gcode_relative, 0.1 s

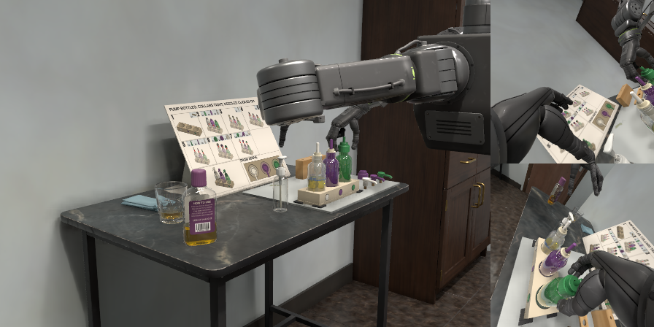R 439 -129 144, -1 -3 -100, 58 81 -3, 43, tips 12 11 104, 20 67 105, 5 67 105, -8 34 54, -18 33 48. L 475 135 220, 47 -43 -77, -57 51 -64, 80, tips 13 7 104, 18 -86 105, 3 -85 106, -11 -86 103, -24 -86 87. Base. Camera -310 1153 397, 65 -73 -20, -75 -66 -1

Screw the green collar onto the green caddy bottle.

T1 G91 G1 X-1.0 Y0.4 Z-0.4 A0.0 B0.3 C10.8 S43.7
T2 G91 G1 X0.0 Y0.0 Z0.0 A0.0 B0.0 C0.0 S79.8
